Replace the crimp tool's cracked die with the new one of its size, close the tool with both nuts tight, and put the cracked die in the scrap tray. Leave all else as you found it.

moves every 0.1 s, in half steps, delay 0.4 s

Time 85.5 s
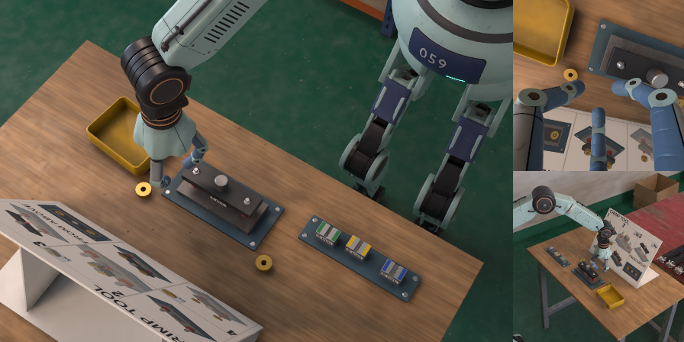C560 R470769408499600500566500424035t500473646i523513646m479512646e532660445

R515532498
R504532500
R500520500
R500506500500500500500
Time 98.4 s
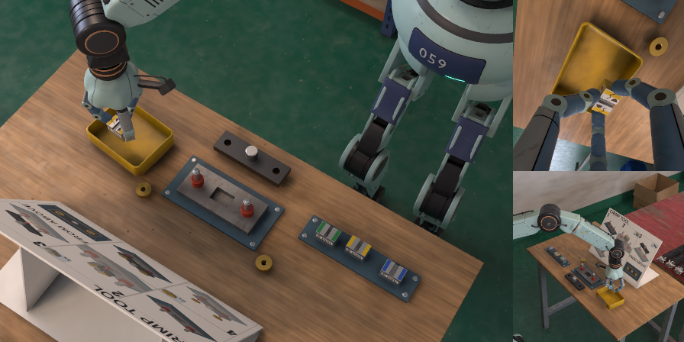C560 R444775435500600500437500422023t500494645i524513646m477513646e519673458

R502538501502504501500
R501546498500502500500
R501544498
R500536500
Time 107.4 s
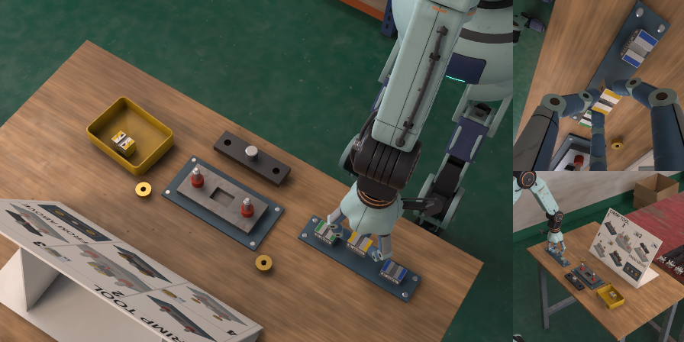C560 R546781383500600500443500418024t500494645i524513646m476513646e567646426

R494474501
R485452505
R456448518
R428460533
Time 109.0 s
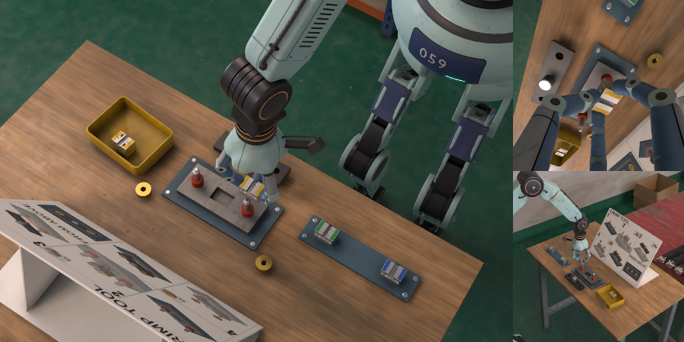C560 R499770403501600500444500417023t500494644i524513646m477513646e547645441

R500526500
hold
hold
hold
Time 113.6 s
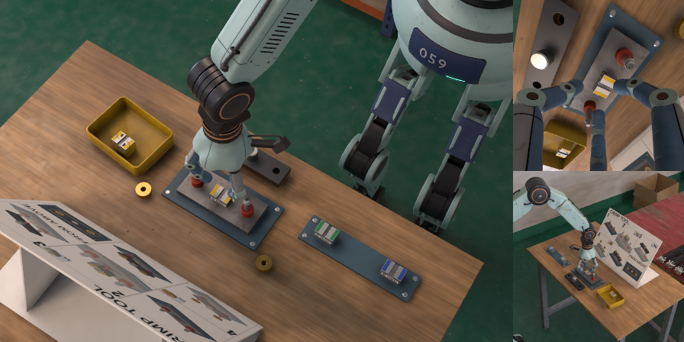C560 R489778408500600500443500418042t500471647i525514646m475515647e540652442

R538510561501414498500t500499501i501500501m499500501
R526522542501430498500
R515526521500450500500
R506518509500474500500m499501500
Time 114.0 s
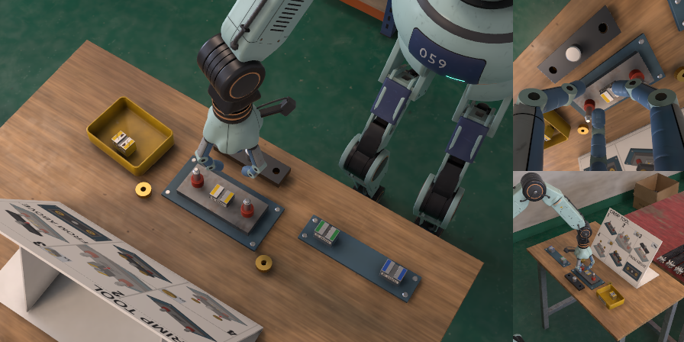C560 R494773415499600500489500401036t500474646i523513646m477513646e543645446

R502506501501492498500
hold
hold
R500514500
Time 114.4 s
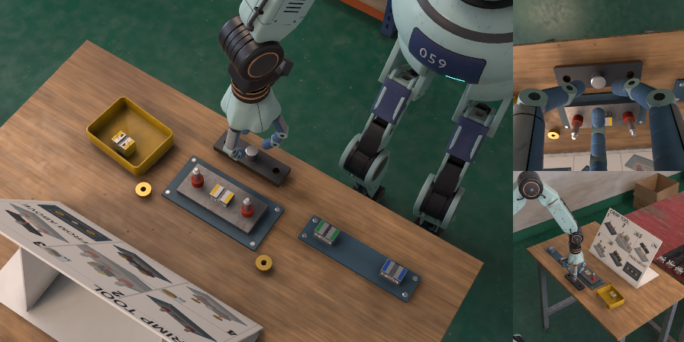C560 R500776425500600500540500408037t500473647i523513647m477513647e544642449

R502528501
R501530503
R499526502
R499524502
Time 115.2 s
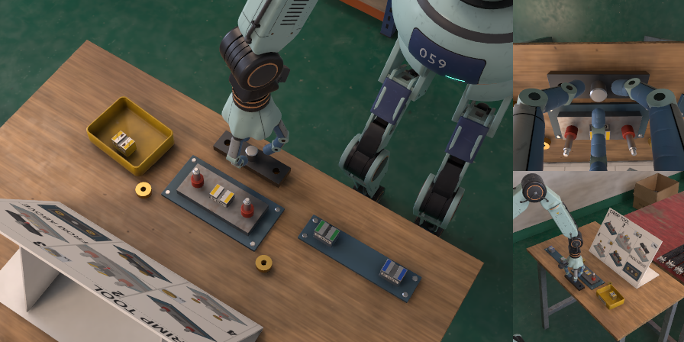C560 R500783425500600500543500410038t500473647i523513647m477514646e541647447

hold
hold
Rt500506500i495497500m504498500
hold
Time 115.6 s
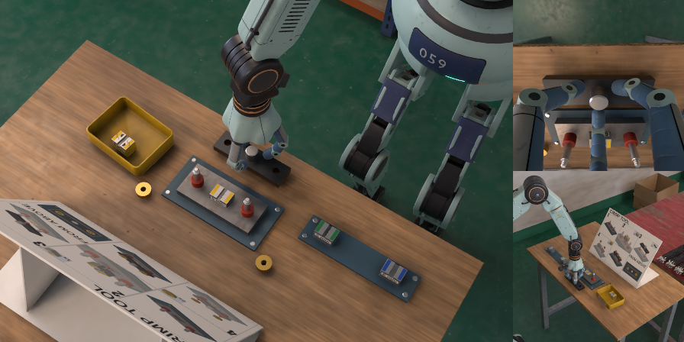C560 R500786425500600500543500410038t500473647i523513647m477514646e540649446

Rt500506500i495497500m504498500
Rt500506500i495497500m504497500
Rt500506500i495497500m504498500
Rt500506500i495497500m504498500
Rt500506499i494497499m504498500
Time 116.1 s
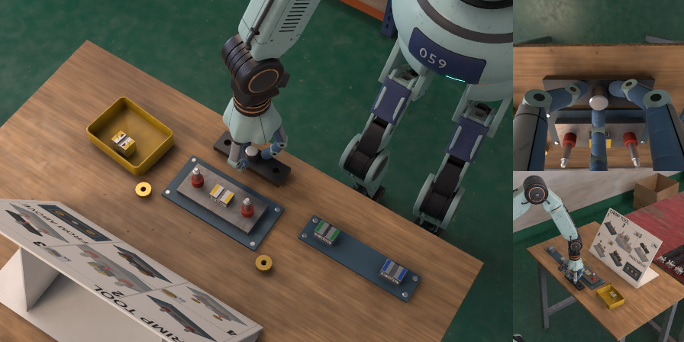C560 R500786426500600500543500410029t500478647i520511647m479512647e540649446

Rt500501499i499500499m504497500
Rt500505498i494497497m504497498
R499498497t500512494i486492492m512493493
Rt500516492i482489489m516491490
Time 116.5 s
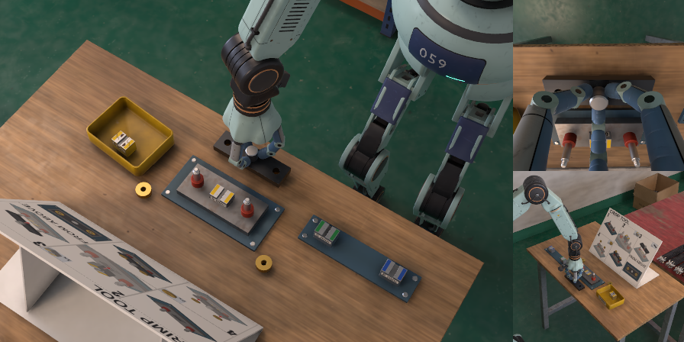C560 R500786426500600500543500410019t500483648i515509647m483510647e540649446

R498492499t500516492i481489489m517491490
R500486500t500517491i480488487m518489488
R500480500t500518491i478487486m520488487
R500476500t500519490i477486485m521487486
R500468500
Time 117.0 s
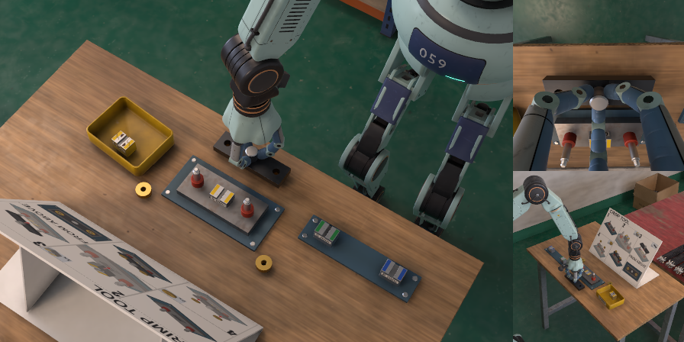C560 R500786425500600500543500410016t500485647i514508647m485509646e540649446

R500468500
R500480500
hold
hold
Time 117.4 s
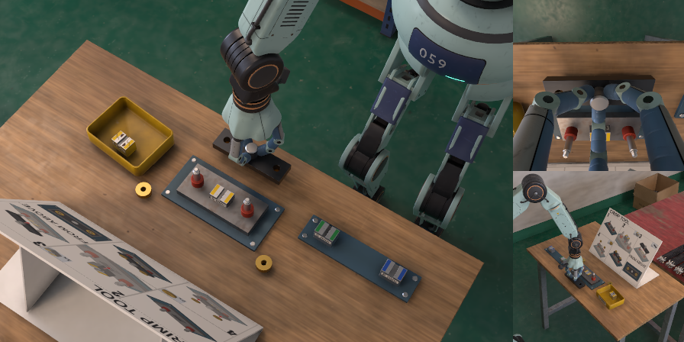C560 R500782425500600500543500410015t500486647i514508647m485509646e541647447

R498472499
R494446494502500501500
R482432475
R469436451
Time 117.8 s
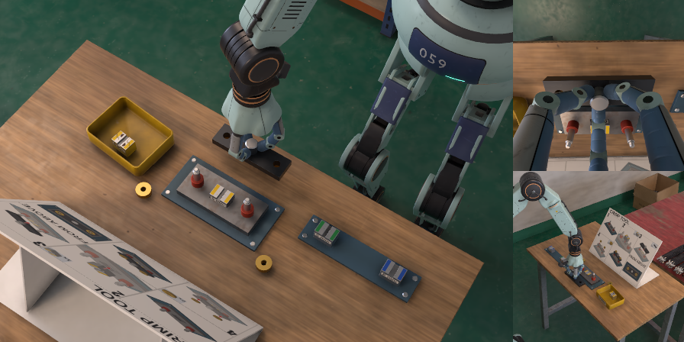C560 R500780425500600500543500410015t500486647i514508647m485509646e543644448

R456458431500498500500
R453486427
R462502439
R474504458
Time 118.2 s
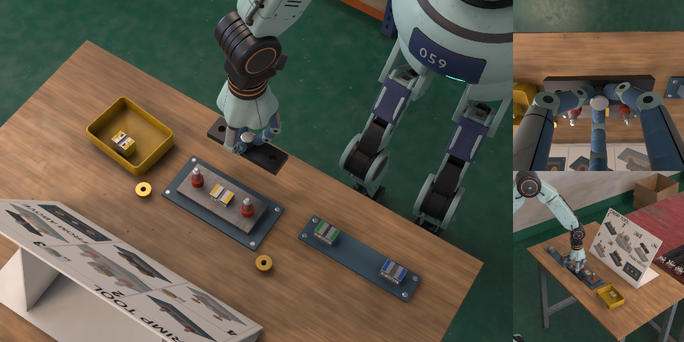C560 R498769422499600501543501410015t500486647i514508647m485509646e546640450

R486502480
hold
hold
hold
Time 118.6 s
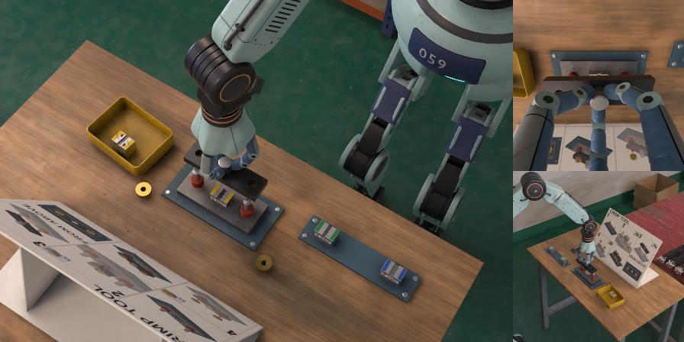C560 R489767407500600501544501410015t500486647i514508647m485509646e544646444

R500508500498502499500t500518490m522488486
R497522501498504499500
R499528502
R500528500
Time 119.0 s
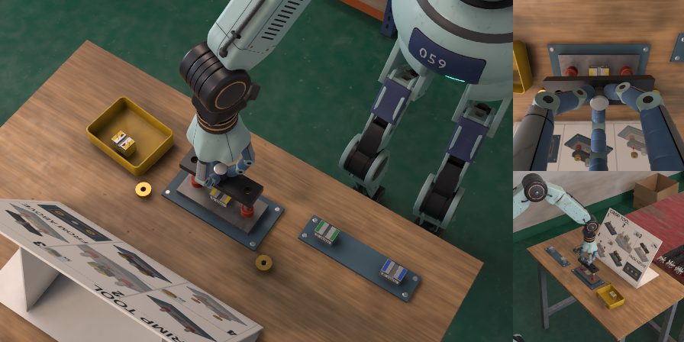C560 R488767406499600501544501410015t500486647i514508647m485509646e543648443

R503528499
R502530501t500514493i482489489m517491490
R500518500t500505498i494496497m506497497
Rt500499500i501501500m499501500
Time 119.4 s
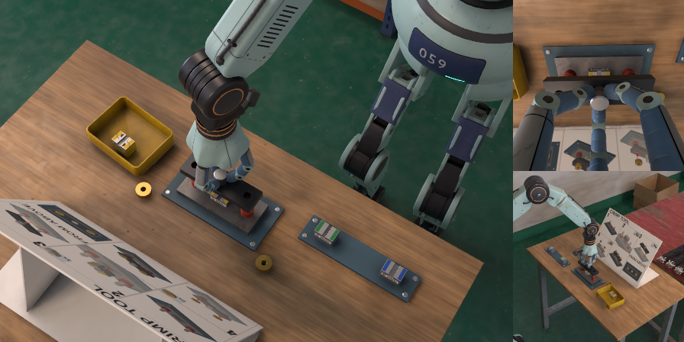C560 R487772406500600500542500409015t500486646i514508647m485509646e541651442

Rt500497500i503502500m497502500
Rt500495500i504503500m496502500
Rt500488499i509506499m490505500
Rt500487500i510506500m493504501
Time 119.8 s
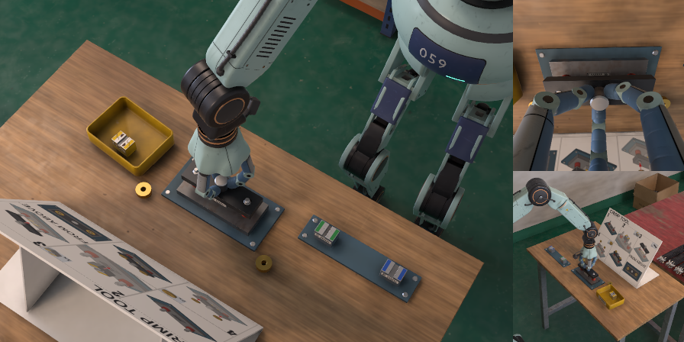C560 R488777406500600500542500409017t500485647i515508647m485509646e539654441

Rt500488500i509505500m496502501
Rt500494500i504502500
Rt500499500i500500499m502499499
Rt500509498i490494497m510494496
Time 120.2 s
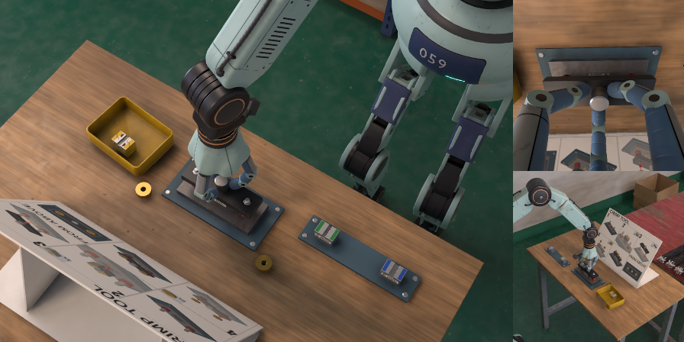C560 R488778406500600500542500409031t500477646i520512646m479513646e539654441

Rt500517495i481489492m518490491
Rt500520492i478487489m521488488
Rt500496502i506503503m492504503
Rt500489504i511507505m489507504
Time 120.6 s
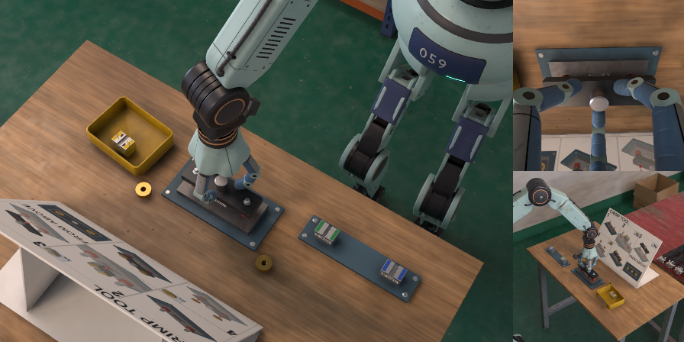C560 R488778406500600500542500409041t500469646i525514646m477513647e539654441

Rt500488505i512508506m488508505
Rt500495502i506504502m494504502
Rt500499500m499501500
Ri501501500m502499499
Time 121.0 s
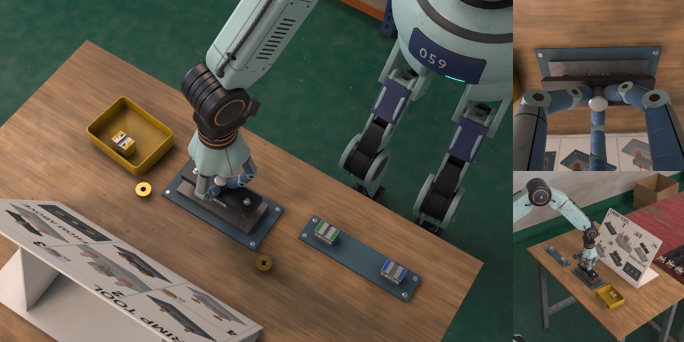C560 R488778406500600500542500409022t500480644i516509643m483509644e539654441

R500498500t500501499
R500478500t500501500
R493460503500498500500
R468462506500486500500
R440474510500474500500t500499500m499500500
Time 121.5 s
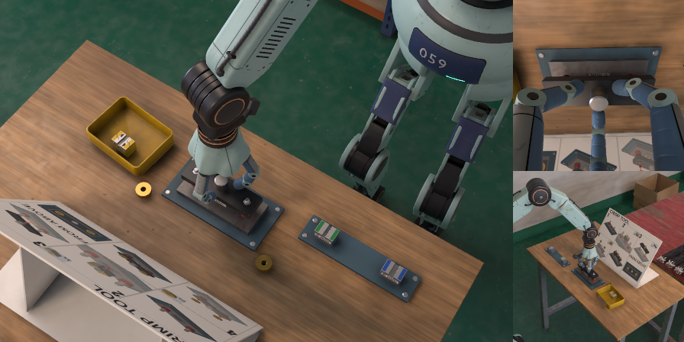C560 R488777406500600500542500409039t500472646i524514647m476514647e539654441

R417490513500466500500
R406498512500460500500t500498500
R401506512500458500500
R403514513500456500500
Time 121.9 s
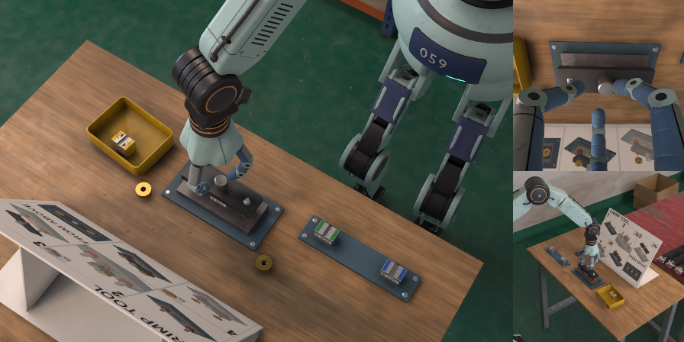C560 R483771407500600500549500413039t500473646i524514647m476514646e540652443

R425536511499454502500
R449558506499454502500
R473560502501466503500
R490548501501478503500
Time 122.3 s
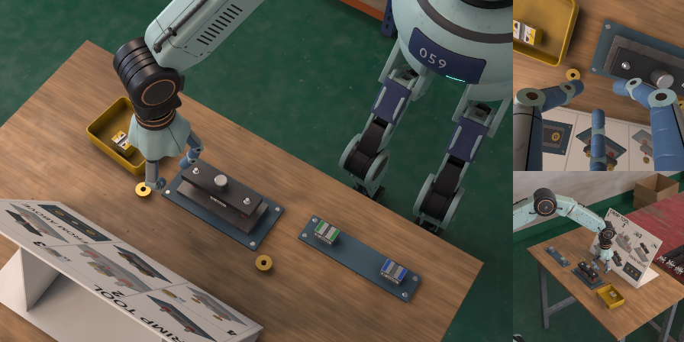C560 R463770409501600500572499431041t500471646i524514647m475514646e530663445

R498526499
R501510498499496502500
hold
hold
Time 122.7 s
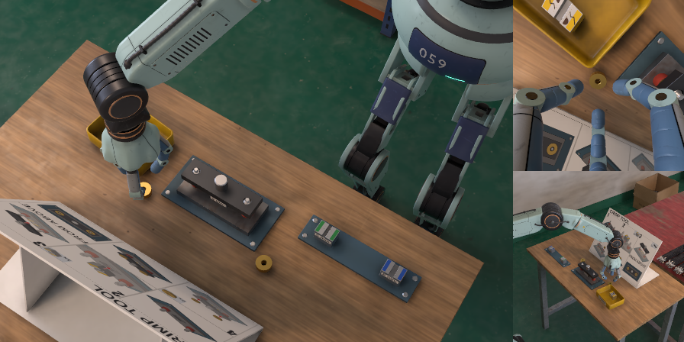C560 R453781411501600500589500455041t500471647i524514647m475514646e522679445

R500514500500502500500
R501526503
R502530501
R500526500
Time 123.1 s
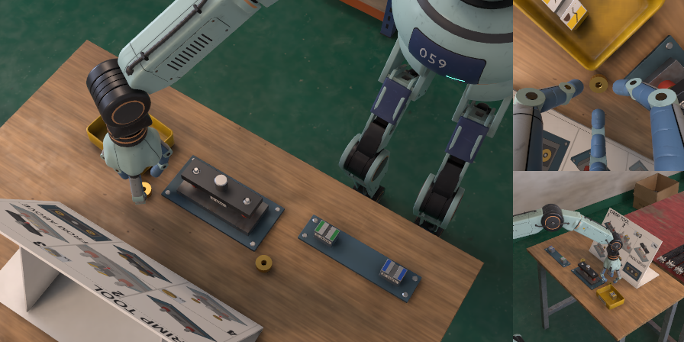C560 R453784410500600500591500458041t500471647i524514647m475514646e522681445

R500522500
R498518499
R500512500
R500506500
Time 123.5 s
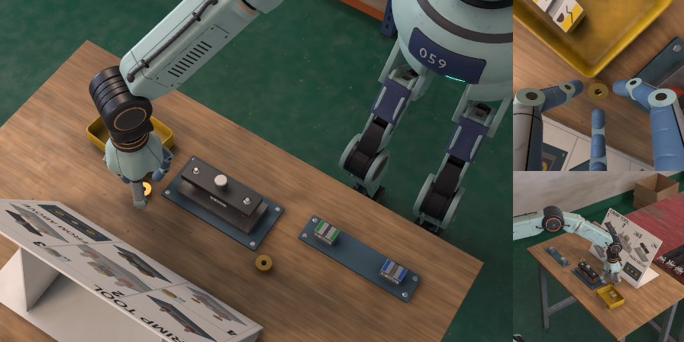C560 R453789411500600500590500457041t500471647i524514647m475514646e521684445

hold
hold
hold
Rt500505500i495497500m504498500
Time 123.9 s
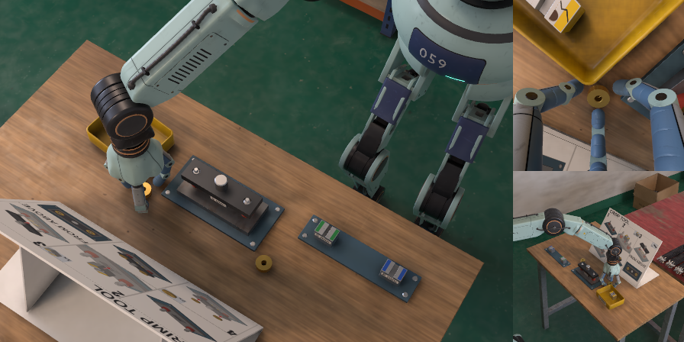C560 R453792411500600500590500457041t500471647i524514647m475514646e521687445

hold
Rt500505500m504498500
Rt500505500i495497500m504498500
Rt500505500i495497500m504498500
Rt500505500i495497500m504498500
Rt500505500i497498500m504498500
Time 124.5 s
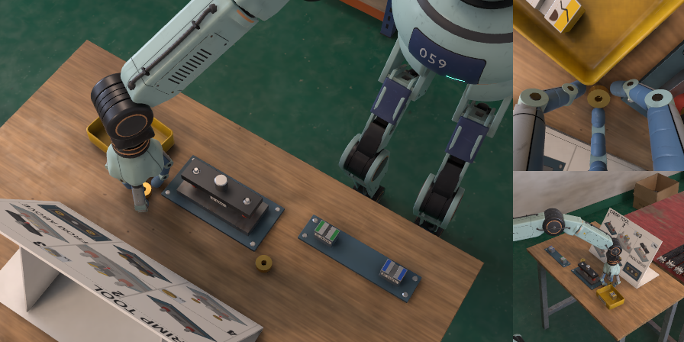C560 R453792411500600500590500457033t500475647i521512647m478512647e521687445

Rt500502499i497498498m502499499
Rt500505497i492495495m507496496
Rt500508496i488493493m511493494
Rt500507497i490494496m509495496
R500498500i491495496
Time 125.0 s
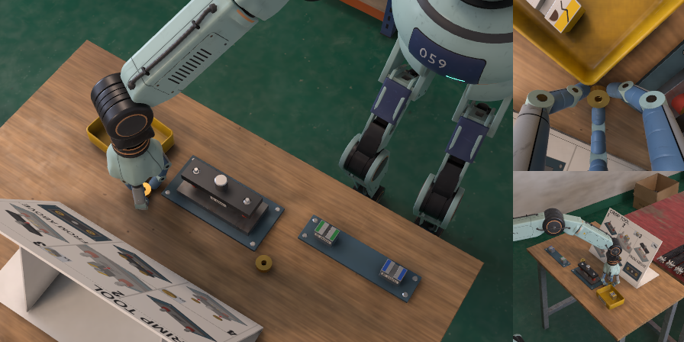C560 R453792411500600500590500457025t500480647i517510648m482511647e521687445

R500496500
R500494500
R500490500
R500486500
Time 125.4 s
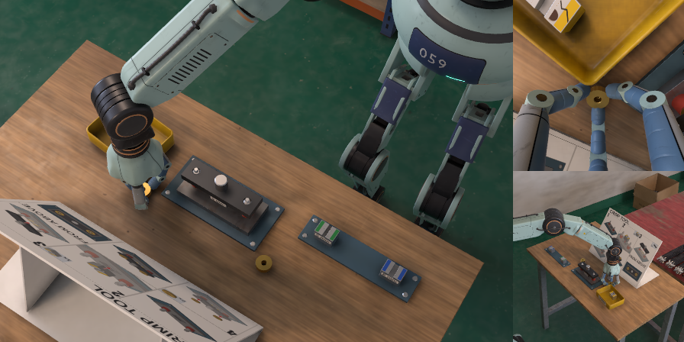C560 R453792411500600500590500457023t500480646i516509646m482510646e521687445

R500482500
R500484500
R500486500
R500492500
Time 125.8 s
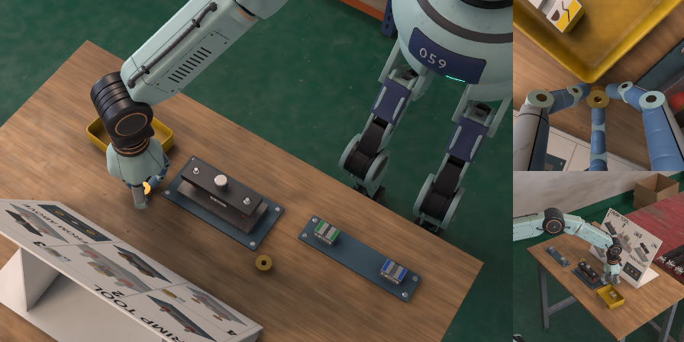C560 R453791411500600500590500457023t500480646i516509647m482510646e521686445

hold
hold
R501474498500486500500
R504448500500472500500
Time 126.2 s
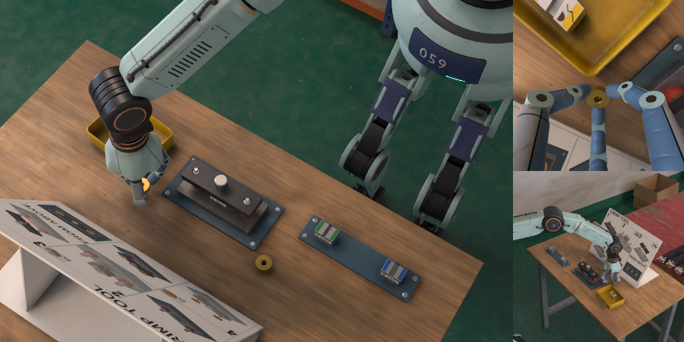C560 R453788411500600500590500457023t500480646i516509647m482510646e521684445

R517432503500462500500
R530432504500456500500
R552448504500454500500
R570468505501454498500
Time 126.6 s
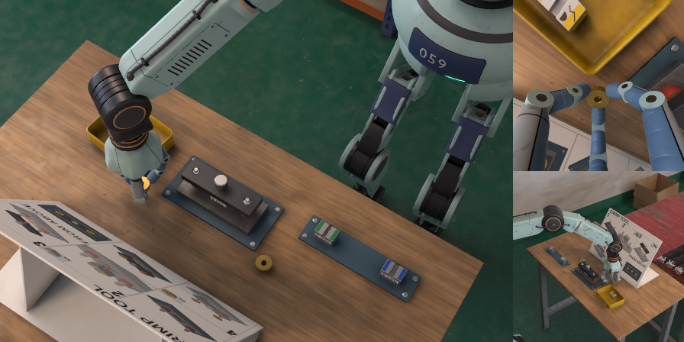C560 R453785410500600500592500461023t500480646i516509647m482510646e522682445

R577488508501456498500
R575502508500460500500t500508497i491494496m509495496
R557516507500470500500t500507497i492494496m508495496
R536522503501480498500
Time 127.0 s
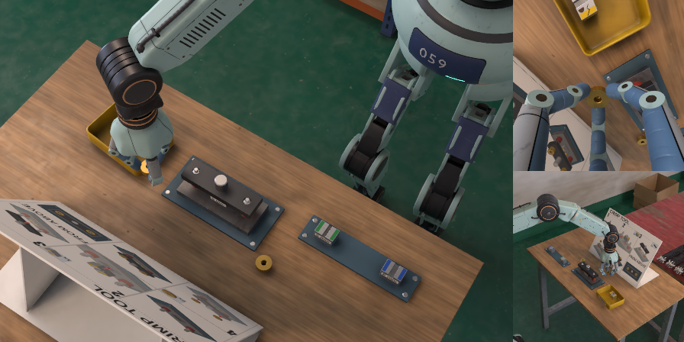C560 R460772411499600500600501492023t500480646i516509647m482510646e527666446

R517518499501488498500
R506506499
hold
hold
